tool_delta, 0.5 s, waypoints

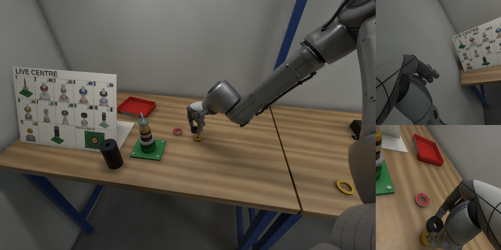R 30 492 534, -1 100 -1, -51 0 86, 16, tips 15 28 134, 17 72 135, 7 49 67, -11 47 60. L -630 57 117, 0 100 0, 34 0 -94, 104, tips 9 10 133, 25 -112 135, 7 -113 135, -11 -113 131. Base. Head -20 41. Camera 557, 0 66 75, 100 0 0

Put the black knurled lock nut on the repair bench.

R487495541500499520485t501518495i503483495m500499501r500500500 L501499500500500500500 B500500500
